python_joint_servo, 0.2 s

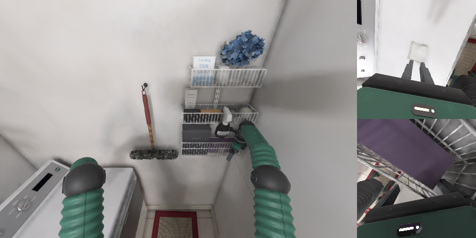R joints 18 55 4 45 -2 69 -62, 675 -371 1228, 19 -2 -98, 72 -68 15, 110. L joints 10 48 -32 95 12 31 -40, 460 544 1105, 0 35 -94, 1 -94 -35, 22. Torso joints 857. Base. Head 0 33. Camera 124 -1 1865, 84 0 -55, 0 -100 0
right.servo_j([0.316, 0.963, 0.074, 0.781, -0.035, 1.208, -1.089])
right.gripper.move(0.110)
left.servo_j([0.171, 0.842, -0.566, 1.655, 0.214, 0.544, -0.697])
left.gripper.move(0.022)
torso.move(0.857)
base.move(0.000, 0.000, 0.000)
head.move(-0.002, 0.576)

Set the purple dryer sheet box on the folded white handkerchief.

right.servo_j([0.304, 0.947, 0.076, 0.810, -0.033, 1.195, -1.080])
left.servo_j([0.178, 0.846, -0.562, 1.650, 0.215, 0.545, -0.701])
